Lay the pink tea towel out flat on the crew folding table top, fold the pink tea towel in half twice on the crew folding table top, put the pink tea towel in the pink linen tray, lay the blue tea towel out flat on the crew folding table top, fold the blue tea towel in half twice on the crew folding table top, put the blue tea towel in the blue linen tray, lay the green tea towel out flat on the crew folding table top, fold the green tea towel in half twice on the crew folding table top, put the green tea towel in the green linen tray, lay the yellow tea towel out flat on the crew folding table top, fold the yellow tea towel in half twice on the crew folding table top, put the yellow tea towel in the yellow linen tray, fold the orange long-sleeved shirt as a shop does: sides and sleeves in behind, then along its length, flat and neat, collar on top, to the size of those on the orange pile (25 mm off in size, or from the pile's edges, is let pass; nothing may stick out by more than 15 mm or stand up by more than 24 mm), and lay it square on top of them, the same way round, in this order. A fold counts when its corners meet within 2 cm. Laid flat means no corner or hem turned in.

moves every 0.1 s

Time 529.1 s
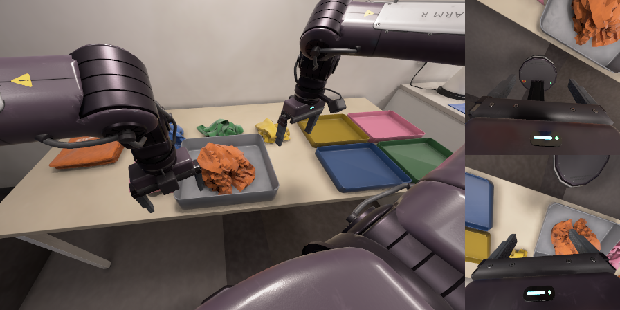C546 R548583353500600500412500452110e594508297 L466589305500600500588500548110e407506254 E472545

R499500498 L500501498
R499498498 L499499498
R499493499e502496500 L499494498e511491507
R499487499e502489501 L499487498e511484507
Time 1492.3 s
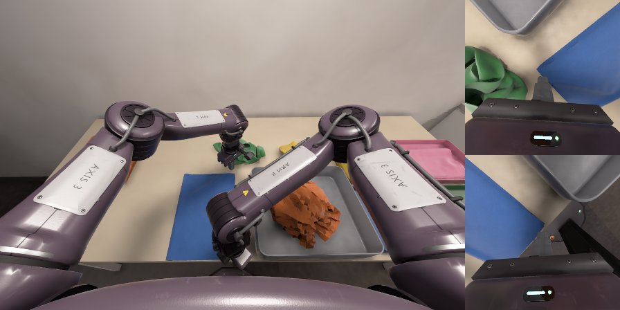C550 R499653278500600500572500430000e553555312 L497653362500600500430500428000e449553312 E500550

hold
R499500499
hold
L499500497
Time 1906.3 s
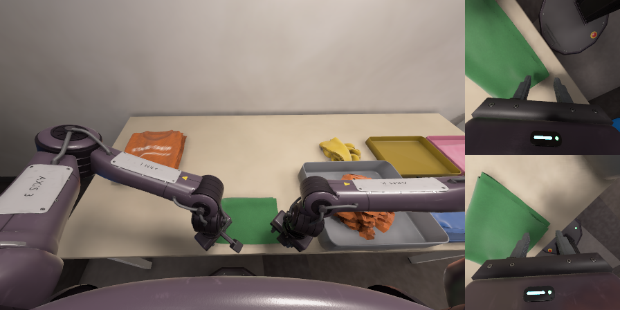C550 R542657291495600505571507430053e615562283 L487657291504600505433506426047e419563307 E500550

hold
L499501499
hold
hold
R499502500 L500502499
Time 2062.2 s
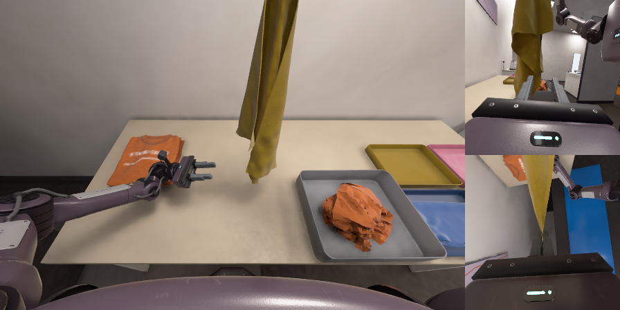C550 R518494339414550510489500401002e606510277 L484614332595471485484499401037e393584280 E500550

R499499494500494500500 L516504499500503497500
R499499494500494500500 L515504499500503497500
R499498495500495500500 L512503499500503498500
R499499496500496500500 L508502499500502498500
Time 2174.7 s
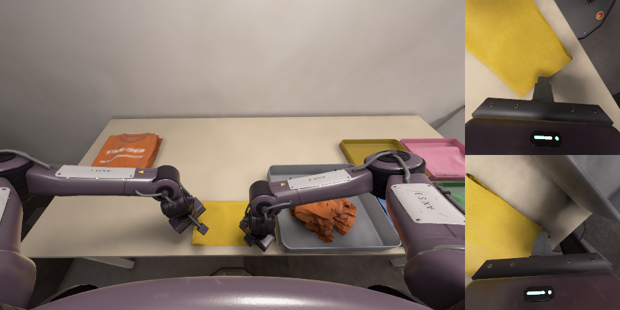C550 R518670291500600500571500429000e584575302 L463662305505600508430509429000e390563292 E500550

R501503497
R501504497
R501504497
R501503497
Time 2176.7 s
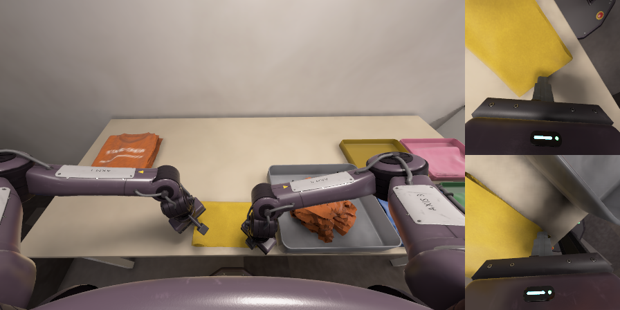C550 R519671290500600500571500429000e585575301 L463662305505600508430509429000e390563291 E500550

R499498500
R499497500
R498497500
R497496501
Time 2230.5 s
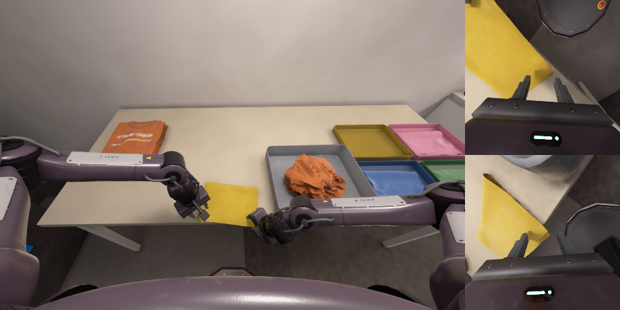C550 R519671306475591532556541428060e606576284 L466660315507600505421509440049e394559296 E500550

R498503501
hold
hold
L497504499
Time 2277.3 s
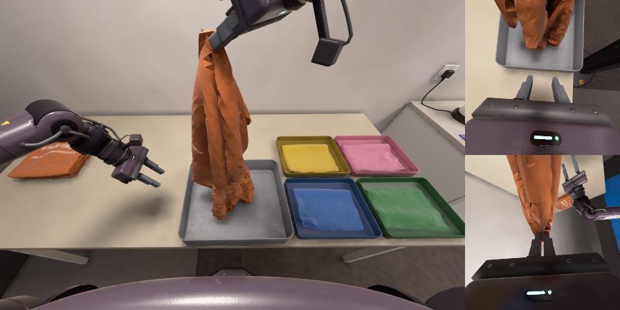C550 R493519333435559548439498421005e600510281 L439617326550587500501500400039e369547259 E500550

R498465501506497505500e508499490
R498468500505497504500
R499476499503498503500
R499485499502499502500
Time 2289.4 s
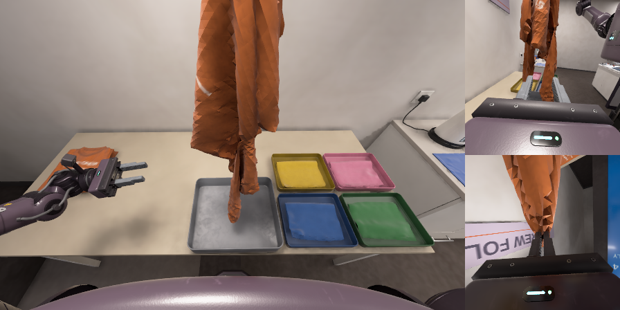C550 R506478336423535554443500418005e604506274 L434601323599495516516500401039e366553243 E500550

hold
hold
hold
hold
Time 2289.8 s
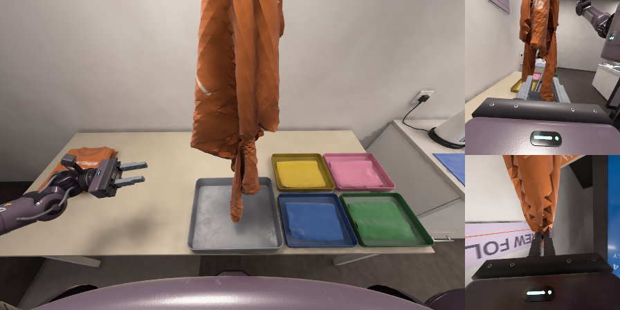C550 R506478336423535554443500418005e604506274 L434601323599495516516500401039e366553243 E500550

hold
hold
hold
hold
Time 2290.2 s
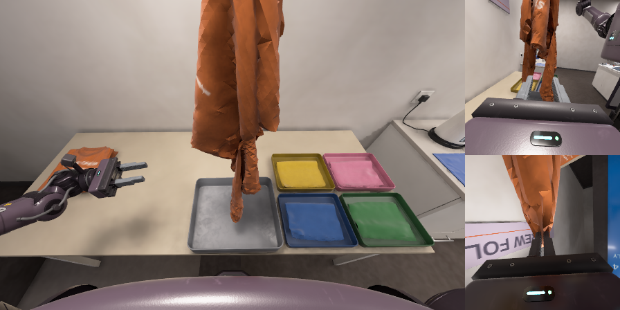C550 R506478336423535554443500418005e604506274 L434601323599495516516500401039e366553243 E500550

hold
hold
hold
hold
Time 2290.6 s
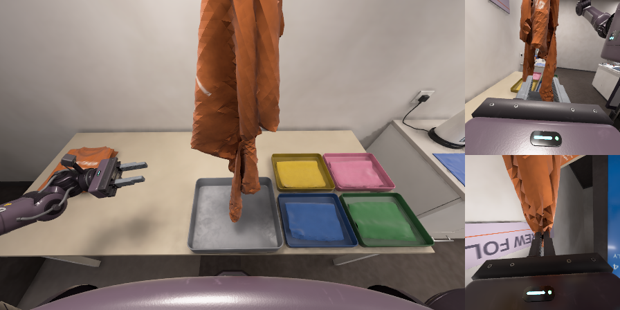C550 R506478336423535554443500418005e604506274 L434601323599495516516500401039e366553243 E500550

hold
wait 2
B500502500
B500507500
B500513500
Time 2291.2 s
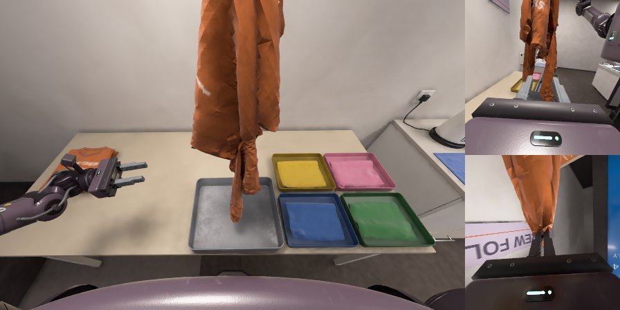C550 R506478336423534554443500418005e603506274 L433600323599495516516500401039e366553243 E500550

B500520500
B500527500
B500533500
B500538500
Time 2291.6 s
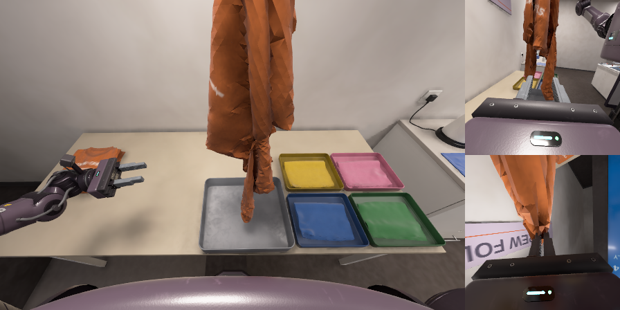C550 R505478336423535554443500418005e605506274 L433601323599495516516500401039e368553243 E500550

B500544500
B500551501
B500552501
B500554500
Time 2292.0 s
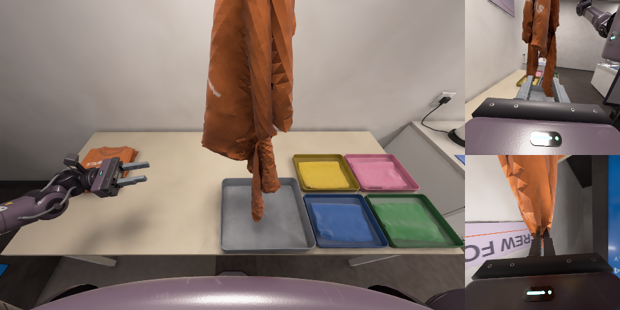C550 R508478336423534554443500418005e607508273 L435601323599496516516501401039e369554243 E500550

B500559499
R478500496501499499500 L484505498 B500559500
B500559501
B500560501
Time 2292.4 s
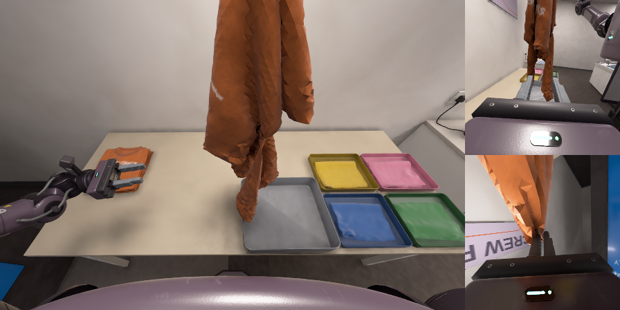C550 R504479336423535553443501418005e608507274 L433602322599495516516500401039e371554243 E500550

L503501503 B500559500
B500557500
B500554500
B500553500
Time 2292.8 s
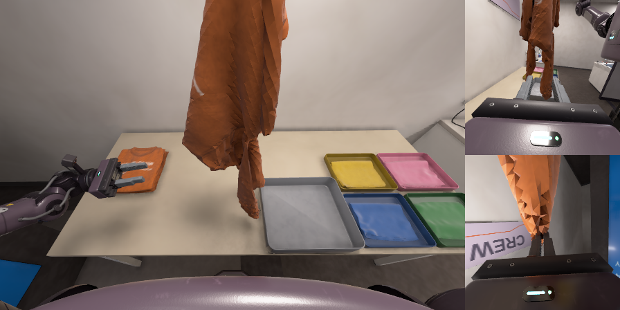C550 R506479336422534553443500418005e605508274 L433601323599496516516501401039e368554243 E500550

L494502500 B500551500
B500547500
L498502501 B500542500
B500540501
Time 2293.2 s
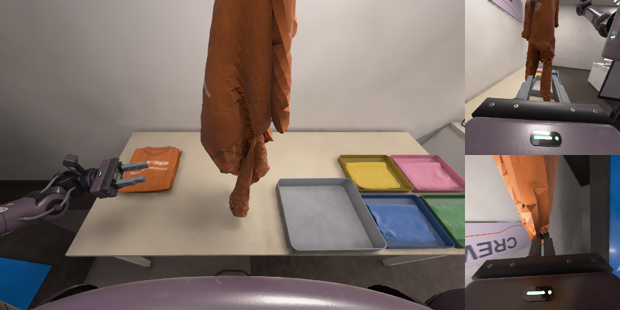C550 R507479336423535553443501418005e613509273 L436602323599494516516500401039e374554243 E500550

L510499497 B500533500
B500524500
B500517500
B500511500
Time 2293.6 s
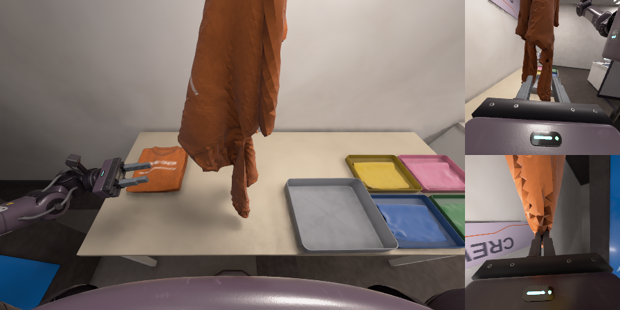C550 R510479336423534553443500418005e611510273 L437602323599495516516500401039e371554243 E500550

hold
hold
L501500498
hold
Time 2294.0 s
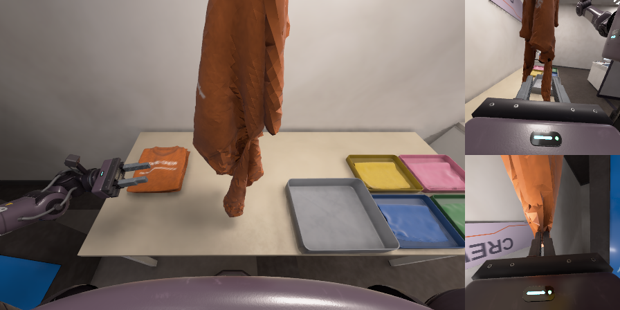C550 R509479336423534553443501418005e610510272 L437602323599495516516500401039e370554242 E500550

hold
hold
hold
hold
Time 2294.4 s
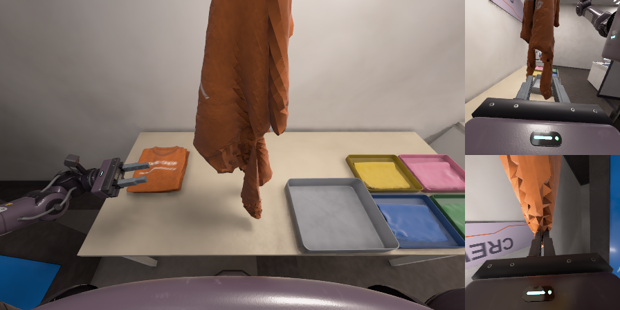C550 R508479336423534553443501418005e610509272 L436602323599495516516500401039e370554242 E500550

hold
hold
hold
hold
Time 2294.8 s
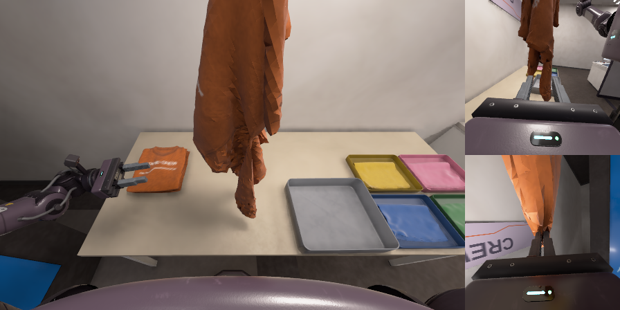C550 R509479336423534553443501418005e609510272 L436602323599495516516500401039e370554242 E500550

hold
hold
hold
hold
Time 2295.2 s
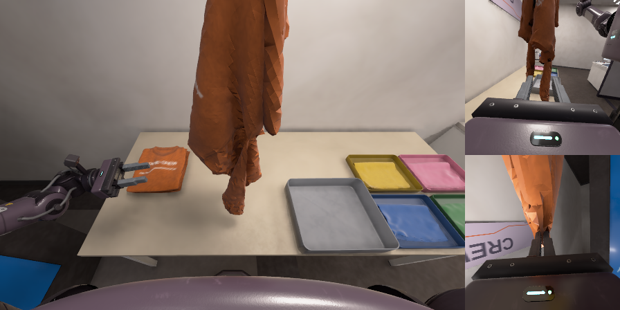C550 R508479336423534553443501418005e610509272 L436602323599495516516500401039e370554242 E500550

hold
hold
hold
hold
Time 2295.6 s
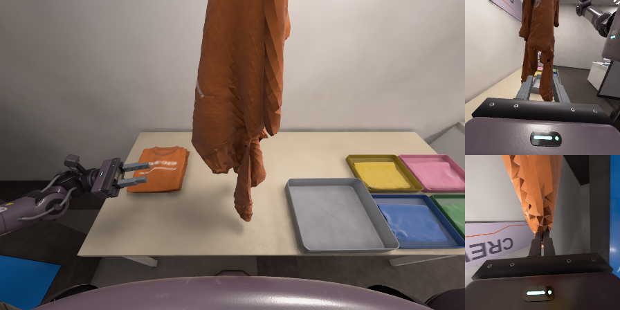C550 R508479336423534553443501418005e609509272 L436602323599495516516500401039e370554242 E500550

hold
hold
hold
hold
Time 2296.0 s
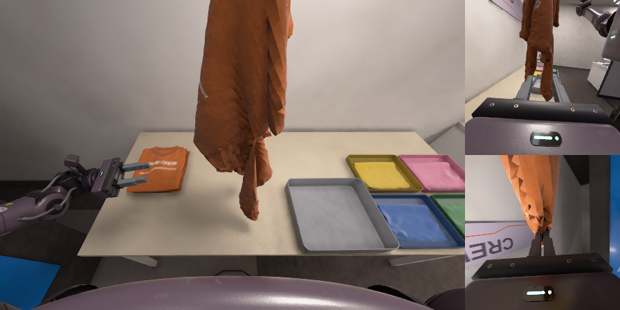C550 R508479336423534553443501418005e609509272 L436602323599495516516500401039e370554242 E500550

hold
hold
hold
hold
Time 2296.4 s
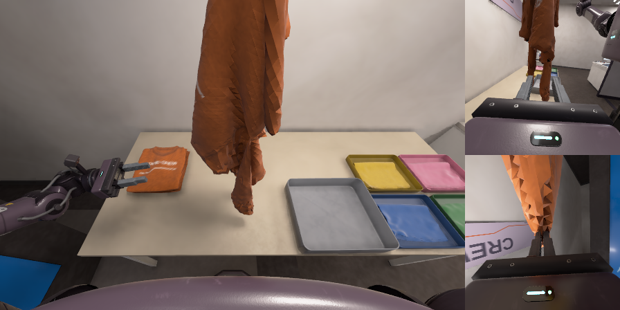C550 R508479336423534553443501418005e609509272 L436602323599495516516500401039e370554242 E500550

hold
hold
hold
hold
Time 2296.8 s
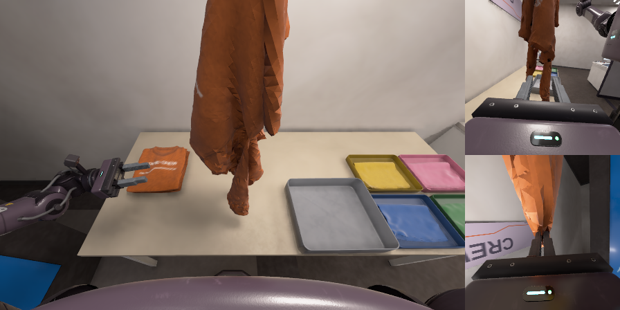C550 R508479336423534553443501418005e609509272 L436602323599495516516500401039e370554242 E500550

hold
hold
hold
hold
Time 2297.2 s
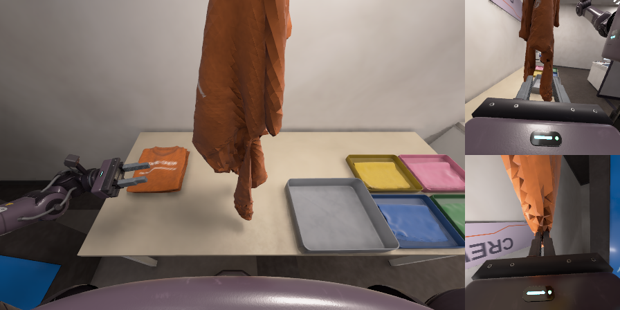C550 R508479336423534553443501418005e609509272 L436602323599495516516500401039e370554242 E500550

hold
hold
hold
hold
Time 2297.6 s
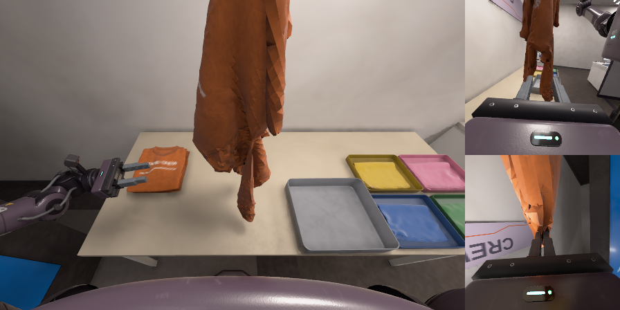C550 R508479336423534553443501418005e609509272 L436602323599495516516500401039e370554242 E500550

hold
hold
hold
hold
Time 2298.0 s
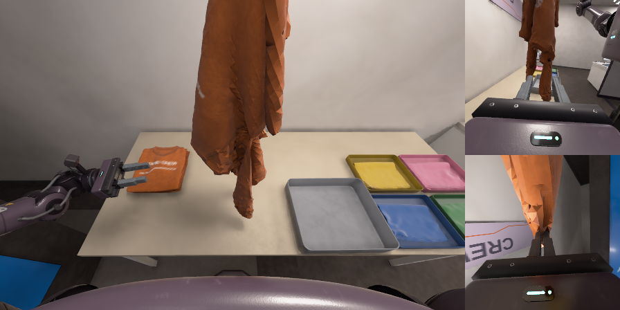C550 R508479336423534553443501418005e609509272 L436602323599495516516500401039e370554242 E500550

hold
hold
hold
hold
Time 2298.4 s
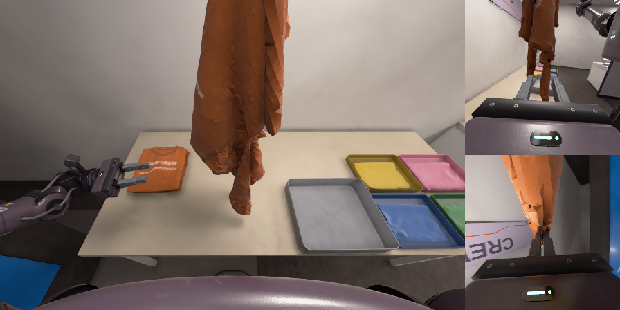C550 R508479336423534553443501418005e609509272 L436602323599495516516500401039e370554242 E500550

hold
hold
hold
hold
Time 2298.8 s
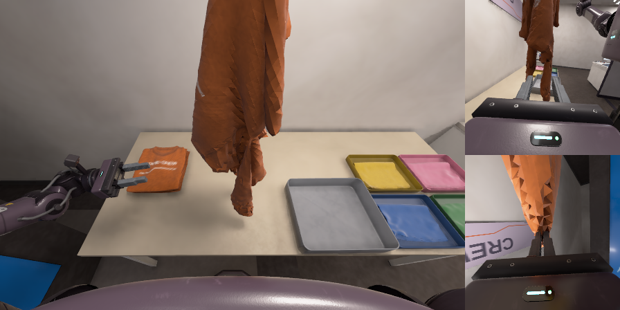C550 R508479336423534553443501418005e609509272 L436602323599495516516500401039e370554242 E500550

hold
hold
hold
hold
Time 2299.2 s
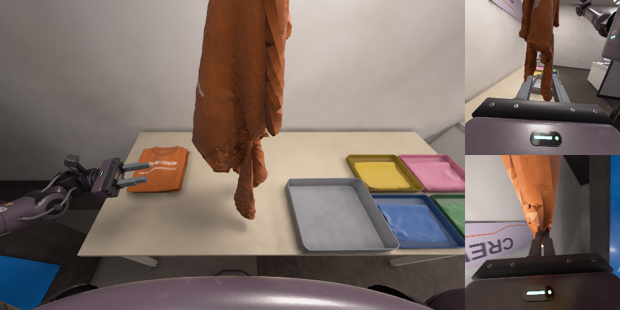C550 R508479336423534553443501418005e609509272 L436602323599495516516500401039e370554242 E500550

hold
hold
hold
hold
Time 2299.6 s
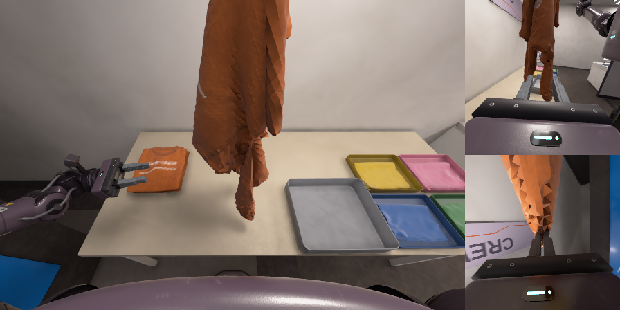C550 R508479336423534553443501418005e609509272 L436602323599495516516500401039e370554242 E500550

hold
hold
hold
hold
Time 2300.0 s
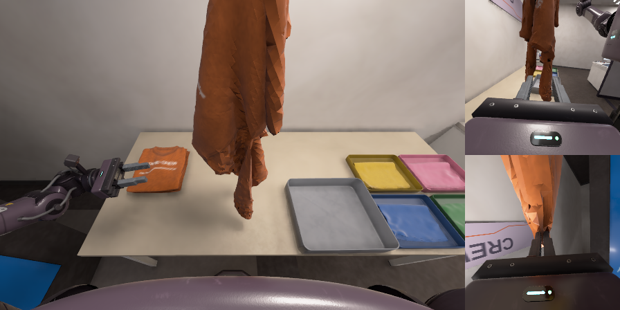C550 R508479336423534553443501418005e609509272 L436602323599495516516500401039e370554242 E500550

hold
hold
hold
hold
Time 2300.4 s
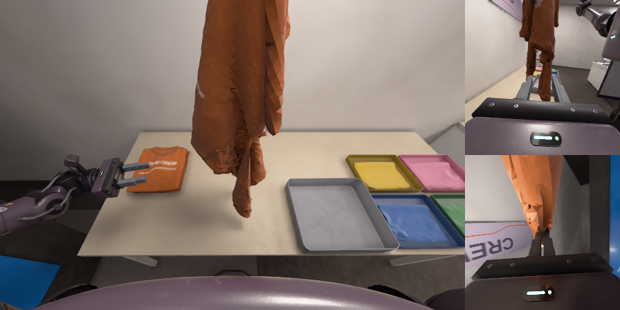C550 R508479336423534553443501418005e609509272 L436602323599495516516500401039e370554242 E500550

hold
hold
hold
hold
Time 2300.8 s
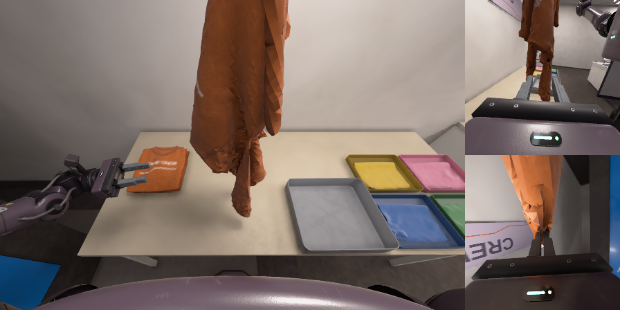C550 R508479336423534553443501418005e609509272 L436602323599495516516500401039e370554242 E500550

hold
hold
hold
hold
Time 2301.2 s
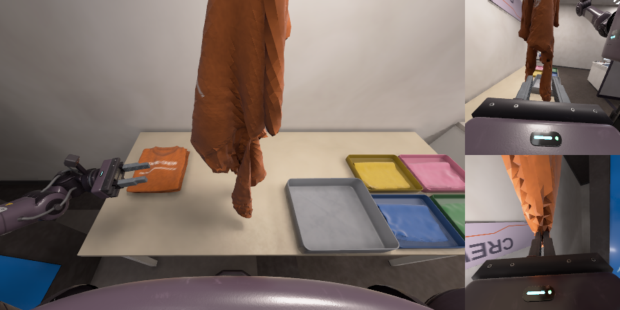C550 R508479336423534553443501418005e609509272 L436602323599495516516500401039e370554242 E500550

hold
hold
hold
hold
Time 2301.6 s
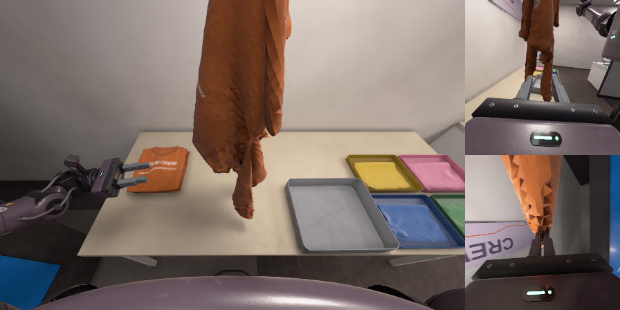C550 R508479336423534553443501418005e609509272 L436602323599495516516500401039e370554242 E500550

hold
hold
hold
hold
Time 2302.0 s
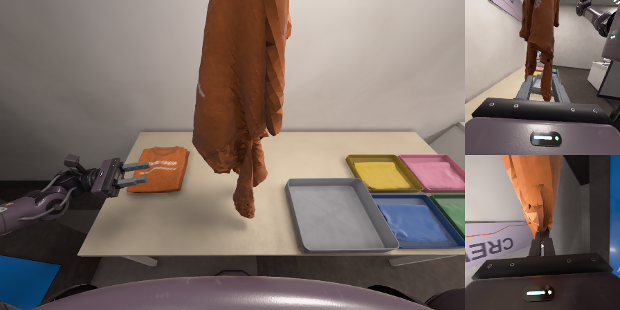C550 R508479336423534553443501418005e609509272 L436602323599495516516500401039e370554242 E500550

hold
hold
hold
hold
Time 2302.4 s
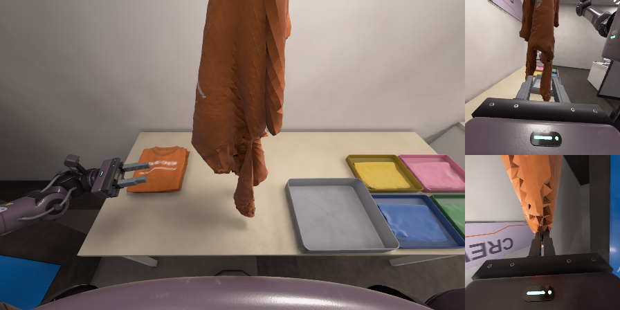C550 R508479336423534553443501418005e609509272 L436602323599495516516500401039e370554242 E500550

hold
hold
hold
hold
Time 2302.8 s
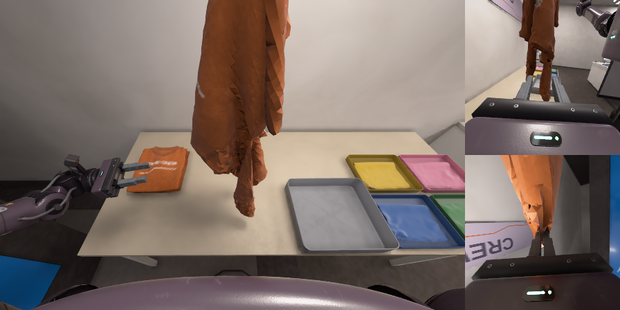C550 R508479336423534553443501418005e609509272 L436602323599495516516500401039e370554242 E500550

hold
hold
hold
hold
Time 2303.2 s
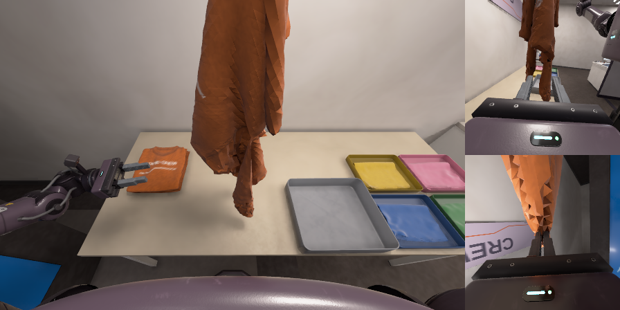C550 R508479336423534553443501418005e609509272 L436602323599495516516500401039e370554242 E500550

hold
hold
hold
hold
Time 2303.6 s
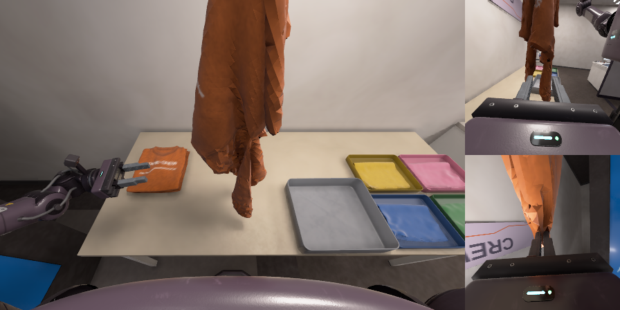C550 R508479336423534553443501418005e609509272 L436602323599495516516500401039e370554242 E500550

hold
hold
hold
hold
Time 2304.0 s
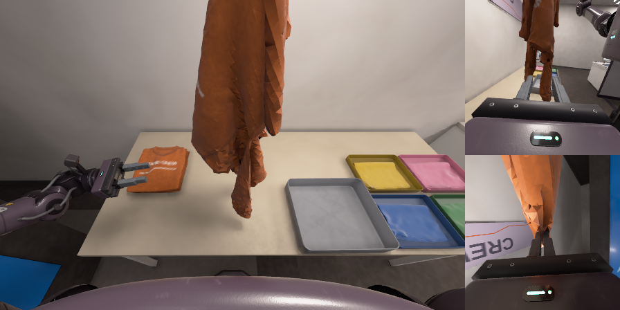C550 R508479336423534553443501418005e609509272 L436602323599495516516500401039e370554242 E500550

hold
hold
hold
hold
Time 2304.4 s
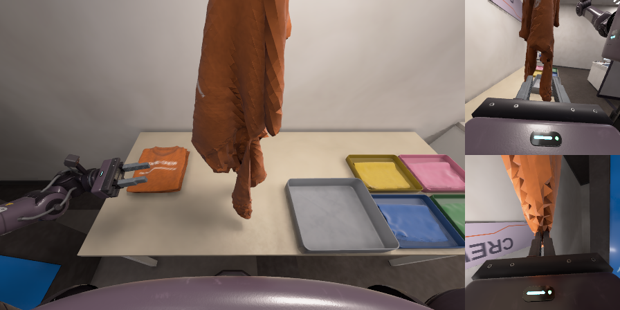C550 R508479336423534553443501418005e609509272 L436602323599495516516500401039e370554242 E500550

hold
hold
hold
hold
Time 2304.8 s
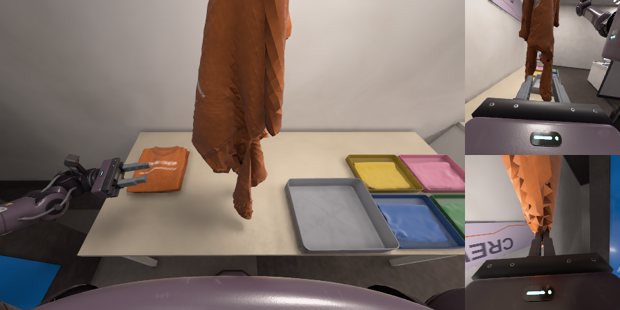C550 R508479336423534553443501418005e609509272 L436602323599495516516500401039e370554242 E500550

hold
hold
hold
hold
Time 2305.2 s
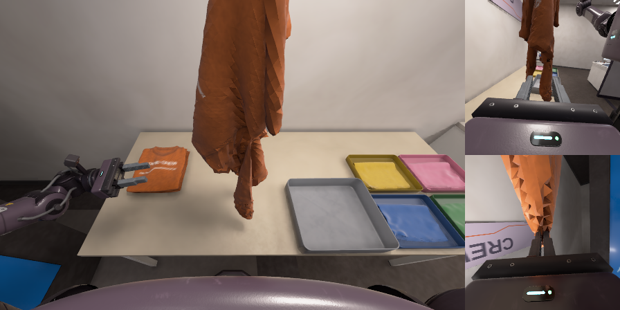C550 R508479336423534553443501418005e609509272 L436602323599495516516500401039e370554242 E500550

hold
hold
hold
hold
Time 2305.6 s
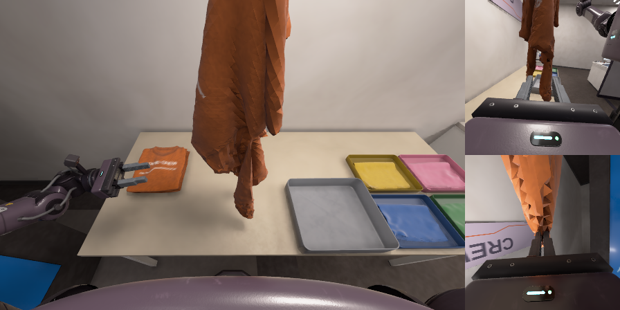C550 R508479336423534553443501418005e609509272 L436602323599495516516500401039e370554242 E500550

hold
hold
hold
hold
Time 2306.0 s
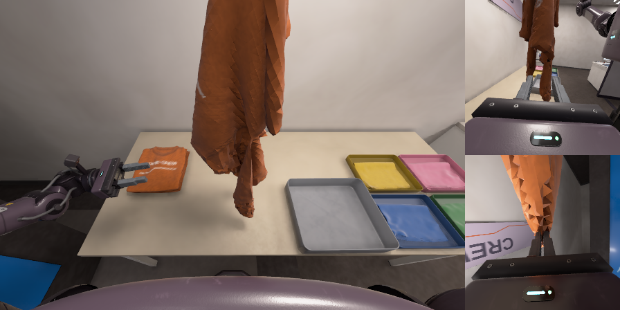C550 R508479336423534553443501418005e609509272 L436602323599495516516500401039e370554242 E500550

hold
hold
hold
hold
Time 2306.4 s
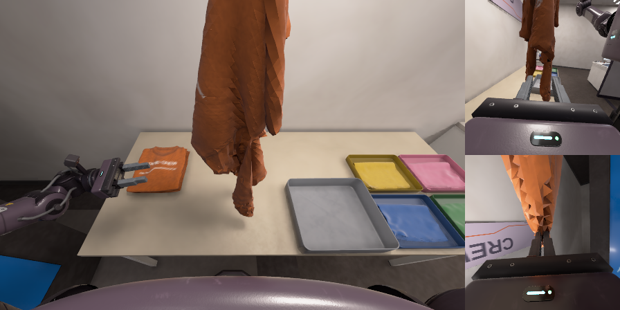C550 R508479336423534553443501418005e609509272 L436602323599495516516500401039e370554242 E500550

hold
hold
hold
hold
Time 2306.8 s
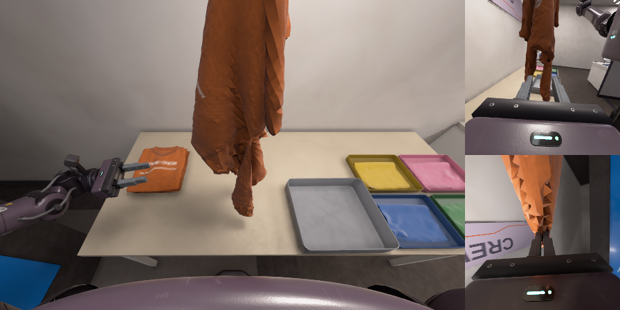C550 R508479336423534553443501418005e609509272 L436602323599495516516500401039e370554242 E500550

hold
hold
hold
hold
L504502499500500499504
